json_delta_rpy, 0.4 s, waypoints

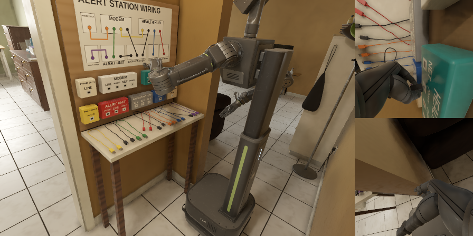R 208 -223 819, -3 94 -33, 70 -21 -68, 81, tips 13 -10 103, 18 89 104, 3 89 105, -11 90 102, -24 88 86. L 547 177 1056, 62 -75 -22, 13 -17 98, 4, tips 11 -28 104, 13 -50 105, 5 -38 52, -9 -36 47, -18 -35 42. Base. Camera -367 1015 1386, 58 -68 -44, -74 -67 7

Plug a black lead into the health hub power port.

{"right": {"position": {"x": 0.1, "y": 0.0, "z": -0.1}, "rotation": {"roll": -0.4, "pitch": 0.3, "yaw": 0.3}}, "left": {"position": {"x": 11.8, "y": -1.3, "z": 1.8}, "rotation": {"roll": -0.2, "pitch": 4.3, "yaw": -1.4}, "grip": 0.00, "thumb": {"thumb_x": 6.2, "thumb_y": -18.0, "thumb_z": -7.0}, "index": {"index_x": 4.3, "index_y": 19.9, "index_z": -8.9}, "middle": {"middle_x": 0.0, "middle_y": 0.0, "middle_z": -0.1}, "ring": {"ring_x": -0.3, "ring_y": 0.6, "ring_z": -0.1}, "little": {"little_x": 0.6, "little_y": 0.9, "little_z": 0.7}}, "base": {"forward": 0.1, "left": -0.3, "turn_left": 0.0}}
